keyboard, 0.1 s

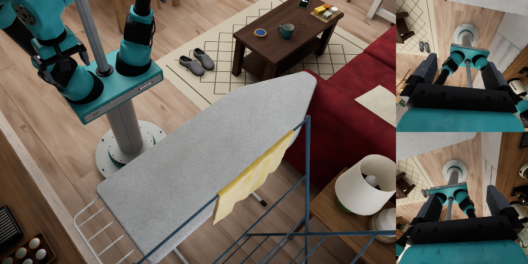R -352 614 613, 0 100 0, -78 0 -63, 94. L -69 576 908, 0 100 0, -78 0 -63, 94. Camera 2008, 0 83 55, 100 0 0

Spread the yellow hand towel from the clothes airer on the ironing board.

-
